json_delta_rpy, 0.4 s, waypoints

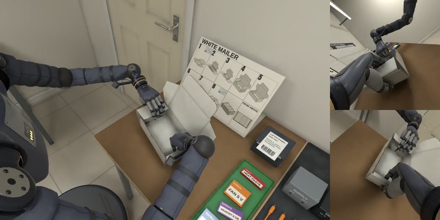R 520 -158 840, 2 2 -100, 7 100 2, 0, tips 16 35 122, 17 52 120, 6 46 60, -10 43 56, -22 41 51. L 526 43 876, -1 -54 -84, 1 84 -54, 52, tips 15 -7 124, 21 -76 125, 4 -72 125, -12 -78 122, -27 -84 109. Base. Camera 245 -478 1569, 37 55 -75, 84 -55 1

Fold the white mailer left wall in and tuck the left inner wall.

{"right": {"position": {"x": -2.0, "y": 1.2, "z": -21.1}, "rotation": {"roll": 0.1, "pitch": 1.3, "yaw": 0.2}, "thumb": {"thumb_x": 4.2, "thumb_y": 30.4, "thumb_z": -14.5}, "index": {"index_x": 4.0, "index_y": -20.2, "index_z": -10.3}, "middle": {"middle_x": -0.1, "middle_y": -0.8, "middle_z": 3.0}, "ring": {"ring_x": -0.1, "ring_y": 0.2, "ring_z": -0.4}, "little": {"little_x": 0.4, "little_y": 0.0, "little_z": 0.1}}, "left": {"position": {"x": 2.9, "y": -7.6, "z": -5.8}, "rotation": {"roll": -5.2, "pitch": 0.5, "yaw": 0.0}, "grip": 0.60, "thumb": {"thumb_x": -0.2, "thumb_y": 2.3, "thumb_z": -0.1}, "index": {"index_x": 0.0, "index_y": -4.2, "index_z": -0.1}, "middle": {"middle_x": -0.4, "middle_y": -4.3, "middle_z": 0.3}, "ring": {"ring_x": 0.0, "ring_y": -3.4, "ring_z": 0.0}, "little": {"little_x": 0.0, "little_y": -1.4, "little_z": 0.3}}}
